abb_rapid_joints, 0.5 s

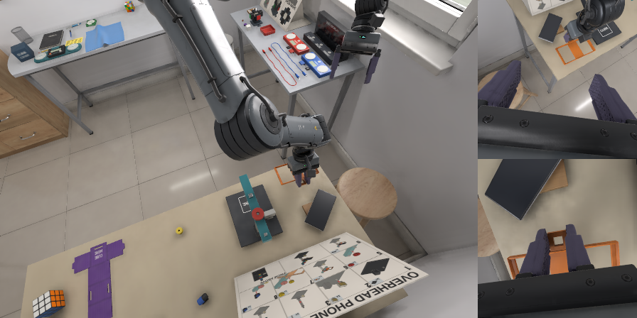R joints 50 26 -110 80 -45 -47 2, 375 -188 67, 23 -20 -95, -68 -74 -1, 25. L joints 13 45 -34 118 -59 -14 -139, 374 83 335, 15 -71 -69, -98 -21 0, 94. Torso joints 657. Base. Camera 407 -561 818, -34 39 -86, 85 51 -10
T_ROB_R: MoveAbsJ [49.6,25.6,-110.3,79.7,-44.9,-46.7,1.6], vmax, fine, tool0;
T_ROB_R: g_MoveTo 24.8;
T_ROB_L: MoveAbsJ [12.7,45.4,-33.9,118.1,-59.1,-14.5,-139.0], vmax, fine, tool0;
T_ROB_L: g_MoveTo 94.0;
Set_torso [657.3];
Set_base [0.0,0.0,0.0];

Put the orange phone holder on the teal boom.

T_ROB_R: MoveAbsJ [57.0,42.6,-104.2,108.4,-66.0,-51.5,16.0], vmax, fine, tool0;
T_ROB_R: g_MoveTo 0.3;
T_ROB_L: MoveAbsJ [12.7,45.4,-34.0,118.1,-59.1,-14.5,-138.9], vmax, fine, tool0;
Set_base [-0.1,-0.2,0.0];
